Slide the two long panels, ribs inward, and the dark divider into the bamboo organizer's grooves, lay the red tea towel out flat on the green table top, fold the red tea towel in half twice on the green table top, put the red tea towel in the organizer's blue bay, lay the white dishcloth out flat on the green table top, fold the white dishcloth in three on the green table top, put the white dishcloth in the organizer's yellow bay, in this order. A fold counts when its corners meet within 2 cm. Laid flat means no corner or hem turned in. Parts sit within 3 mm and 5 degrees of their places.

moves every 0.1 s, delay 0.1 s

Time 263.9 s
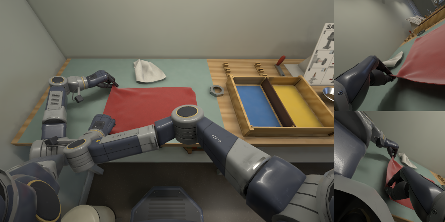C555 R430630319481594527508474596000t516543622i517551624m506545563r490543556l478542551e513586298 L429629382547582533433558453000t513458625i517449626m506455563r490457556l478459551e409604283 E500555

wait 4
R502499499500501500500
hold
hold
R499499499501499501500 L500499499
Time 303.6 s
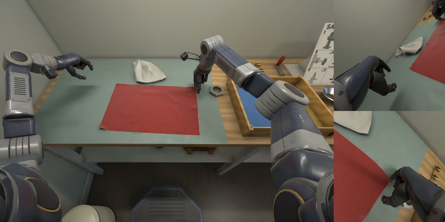C555 R537630377500588453500547588032t515515625i515579626m506544574r490540566l478539559e576573308 L401608382520594528446535423024t515480624i515426626m507457574r490460566l479461559e395594280 E500555

R507499500
R507498499
R506497499501500500500
R505495499502500500500e505496499
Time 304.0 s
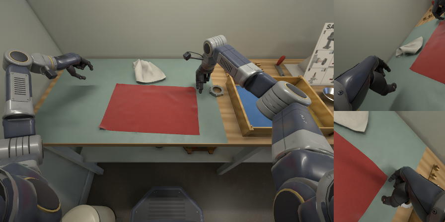C555 R540630377500588453500547588032t515515625i515579626m506544574r490540566l478539559e578573308 L401608382520594528446535423024t515480624i515426626m507457574r490460566l479461559e395594280 E500555

R505491500504500500500
R505486500506500500500
R504485500507500500500
R504486500507500500500
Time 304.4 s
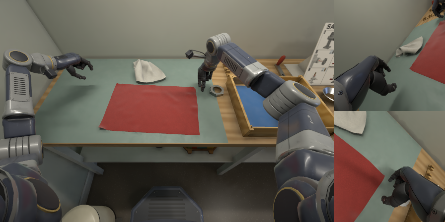C555 R542624378500592461500539592032t515515625i515579626m506544574r490540566l478539559e583571306 L401608382520594528446535423024t515480624i515426626m507457574r490460566l479461559e395594280 E500555

R503490499505500500500
R502494499503500500500
hold
hold
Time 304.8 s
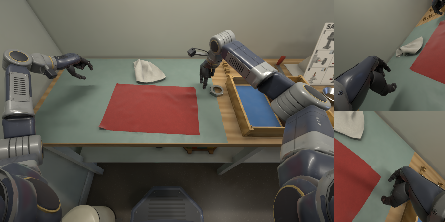C555 R543622378500594466500534594032t515515625i515579626m506544574r490540566l478539559e586571305 L401608382520594528446535423024t515480624i515426626m507457574r490460566l479461559e395594280 E500555

hold
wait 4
R499500498 L502500494
R498500498 L505502488
R496500497 L510504479
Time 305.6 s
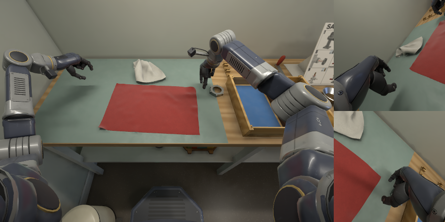C555 R543622378500594466500534594032t515515625i515579626m506544574r490540566l478539559e585571305 L402608381520594528446535423024t515480624i515426626m507457574r490460566l479461559e395596278 E500555

R495500497 L514505472
R495500497 L515506469e503519476
R495501497 L516507468
R495501497 L516508467
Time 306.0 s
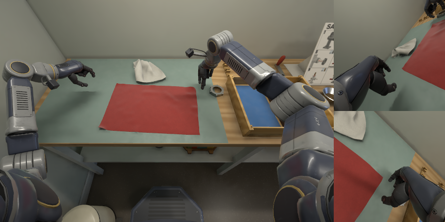C555 R540622378500594466500534594032t515515625i515579626m506544574r490540566l478539559e585571305 L408611367519594529446535423024t515480624i515426626m507457574r490460566l479461559e397606267 E500555

R495501497 L516508467
R495501497 L516508467
R494501497 L516508467
R494501497 L516508467499501500500
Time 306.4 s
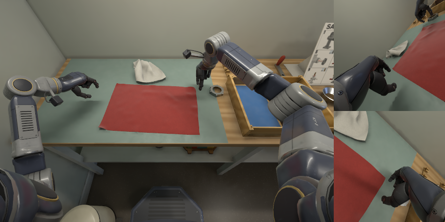C555 R538623377500594466500534594032t515515625i515579626m506544574r490540566l478539559e584572306 L414615355520594529446535423024t515480624i515426626m507457574r490460566l479461559e404615256 E500555

R495501497 L515507467
R495500497 L514506467
R495500497 L515506467e524514479
R495501497e498497502 L516507468
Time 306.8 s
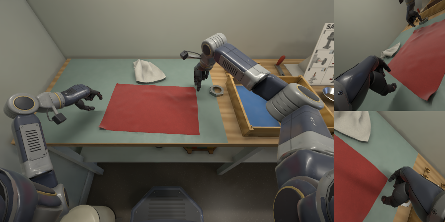C555 R535624376500594466500534594032t515515625i515579626m506544574r490540566l478539559e583572306 L422618339520594528446535423024t515480624i515426626m507457574r490460566l479461559e415622246 E500555

R495501498 L515508471
R497502499 L511509480
R499505499 L506509489
R501506500 L503510495
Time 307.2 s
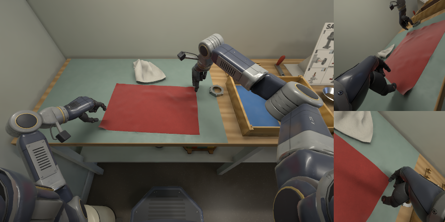C555 R533625376500594466500534594032t515515625i515579626m506544574r490540566l478539559e582572307 L426622330520594528446535423024t515480624i515426626m507457574r490460566l479461559e427626241 E500555

R502506500 L502510498
R501507500 L501510499
R501507500 L500510499
R501506499 L500510498
